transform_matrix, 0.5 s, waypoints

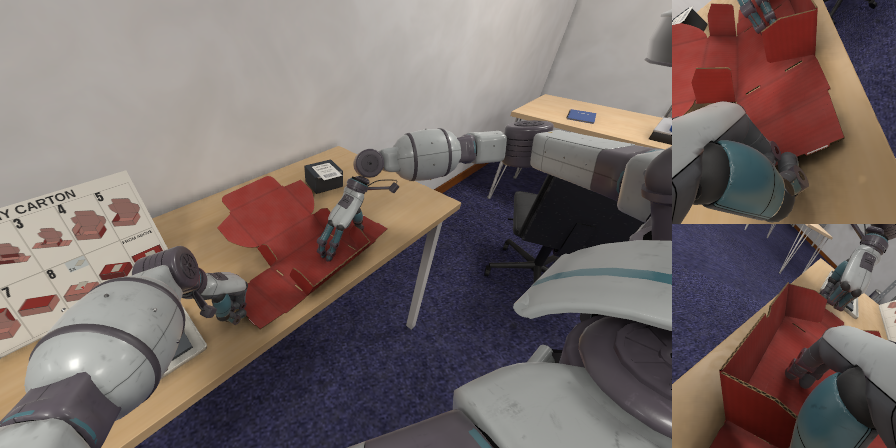R 689 -1 839, 2 4 -100, -16 99 3, 119, tips 22 -16 150, 30 130 153, 6 131 154. L 666 383 824, 2 18 -98, -38 91 16, 0, tips 47 -79 127, 30 -53 80, 8 -50 81. Base. Camera 144 453 1480, 62 -48 -62, -62 -78 -1
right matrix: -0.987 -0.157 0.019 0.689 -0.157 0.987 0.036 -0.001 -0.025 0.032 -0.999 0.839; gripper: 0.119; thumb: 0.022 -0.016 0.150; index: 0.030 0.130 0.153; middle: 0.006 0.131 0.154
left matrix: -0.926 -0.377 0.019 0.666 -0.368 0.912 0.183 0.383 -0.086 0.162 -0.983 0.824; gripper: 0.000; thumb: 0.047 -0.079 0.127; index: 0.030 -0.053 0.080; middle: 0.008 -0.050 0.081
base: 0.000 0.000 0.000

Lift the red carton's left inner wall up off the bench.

right matrix: -0.989 -0.150 0.001 0.688 -0.149 0.988 0.028 -0.002 -0.005 0.027 -1.000 0.814; gripper: 0.111; thumb: 0.026 -0.009 0.152; index: 0.030 0.131 0.153; middle: 0.004 0.134 0.155
left matrix: -0.922 -0.386 0.011 0.670 -0.378 0.907 0.188 0.369 -0.083 0.169 -0.982 0.828; thumb: 0.046 -0.099 0.105; middle: 0.008 -0.050 0.080
